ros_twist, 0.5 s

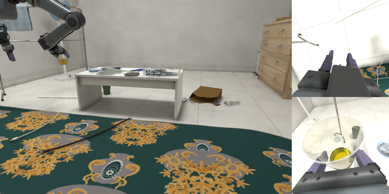R 360 -207 442, 83 14 -54, 17 -99 0, 83. L 312 264 413, 26 0 -97, -41 -91 -11, 44. Base. Camera -1023 -1301 584, 92 27 -29, 28 -96 -1

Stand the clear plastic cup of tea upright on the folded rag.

right_twist: {linear: {x: 0.000, y: 0.001, z: -0.001}, angular: {x: 0.01, y: 0.00, z: 0.00}}
right_gripper: {position: 0.080}
left_twist: {linear: {x: 0.000, y: 0.000, z: 0.000}, angular: {x: 0.00, y: 0.00, z: 0.00}}
left_gripper: {position: 0.044}
cmd_vel: {linear: {x: 0.034, y: -0.202}, angular: {z: -0.064}}
